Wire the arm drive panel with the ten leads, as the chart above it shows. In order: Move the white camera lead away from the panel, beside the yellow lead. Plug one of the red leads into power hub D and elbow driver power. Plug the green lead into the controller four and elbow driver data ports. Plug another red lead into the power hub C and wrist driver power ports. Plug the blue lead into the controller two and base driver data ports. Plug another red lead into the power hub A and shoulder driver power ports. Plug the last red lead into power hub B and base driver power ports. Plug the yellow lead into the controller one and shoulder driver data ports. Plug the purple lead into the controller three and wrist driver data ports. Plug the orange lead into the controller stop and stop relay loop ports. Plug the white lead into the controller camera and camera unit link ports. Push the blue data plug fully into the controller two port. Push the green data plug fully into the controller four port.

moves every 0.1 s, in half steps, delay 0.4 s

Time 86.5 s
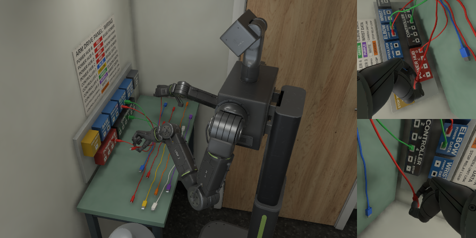C537 R475740627487554583401500485003t515528590i516549592m505538554r491536548l481535544e575734589 L453740515431561461549500413003t515473590i516452592m506462554r491464548l481465544e526740451

Re470528414
Re469524412
hold
Ri500496498
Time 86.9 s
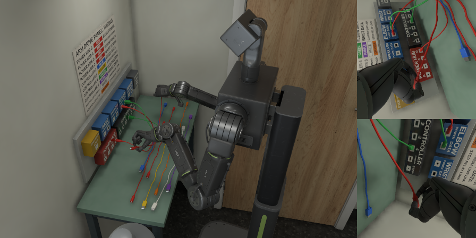C537 R475740627487554583401500485003t515528590i516549592m505538554r491536548l481535544e574735587 L453740515431561461549500413003t514473590i516452592m506462555r491464548l481465544e526740451

Rr500499500
hold
hold
hold
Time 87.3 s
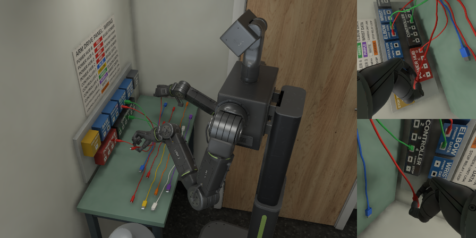C537 R475739627487554583401500485003t515528590i516549592m505538554r491536548l481535544e570739574 L453740515431561461549500413003t514473590i516452592m506462555r491464548l481465544e526740451

R493494487503496500500e499498510 L503500506501504501500
R483488475503490500500e501494524 L503500514501508501500
R469480458504482501500e496492530 L504502527500514503500
R456474445504474501500e490490527 L503504537499520504500
R440468427506466503500e477490523 L504508549497526506500
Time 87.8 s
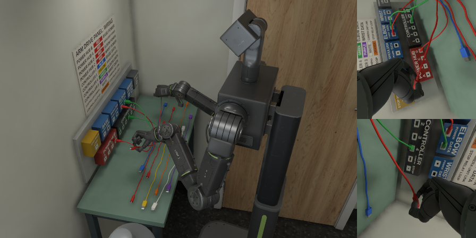C537 R475740627487554583401500485003t515527590i515549592m505538554r491535549l481535544e570739573 L453740515431561461549500413003t514473590i516452592m506462555r491464548l481465544e526740451

R431464414506458503500t500505498e469488523 L504512558497532506500
R428464414504454501500t500506498i501495498r500501499 L506514562499536504500t501495498l501500500
R433468425501452499500t500507497i501494497m500500499l500500499 L502514561499536504500t501494498m500500499
R448478448496452493500i501493497 L497518551500538503500t501493497i500505497r500500499
